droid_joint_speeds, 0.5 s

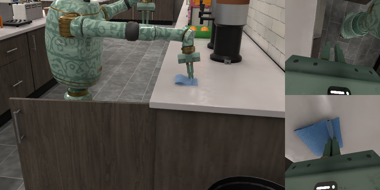R joints 99 7 -100 39 112 -96 -26, 692 -155 900, 17 -17 -97, 98 0 17, 3. L joints 122 69 -82 121 160 -116 7, 387 256 1106, 1 -29 -96, -100 0 -1, 14. Torso joints 269. Camera 660 -1584 1366, -14 91 -38, 99 16 1

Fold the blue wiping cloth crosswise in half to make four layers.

[0.00, -0.01, 0.00, -0.02, -0.01, 0.01, 0.01, 0.80, 0.00, 0.00, 0.00, 0.00, 0.00, 0.00, 0.00, 0.87, 0.000]
